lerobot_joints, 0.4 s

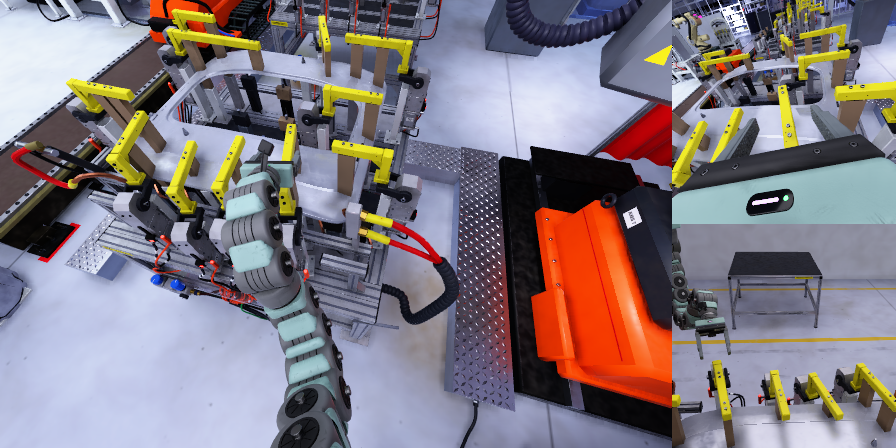R joints -25 10 7 32 -11 -32 18, 779 152 1408, 90 -1 -44, -1 -100 0, 89. Torso joints 590. Base. Head 0 60. Camera 287 0 1901, 50 0 -87, 0 -100 0
{"j1.pos": -24.9, "j2.pos": 9.6, "j3.pos": 7.0, "j4.pos": 31.8, "j5.pos": -10.9, "j6.pos": -32.2, "j7.pos": 18.3, "grip.pos": 81, "t1.pos": 589.9, "forward.pos": 0.0, "left.pos": 0.0, "turn_left.pos": 0.0, "pan.pos": -0.1, "tilt.pos": 60.2}

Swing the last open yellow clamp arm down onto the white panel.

{"j1.pos": -29.6, "j2.pos": 3.1, "j3.pos": 9.4, "j4.pos": 34.9, "j5.pos": -21.8, "j6.pos": -26.6, "j7.pos": 28.8, "grip.pos": 86, "t1.pos": 589.0, "forward.pos": 0.3, "left.pos": 0.0, "turn_left.pos": 0.0, "pan.pos": -0.1, "tilt.pos": 60.1}
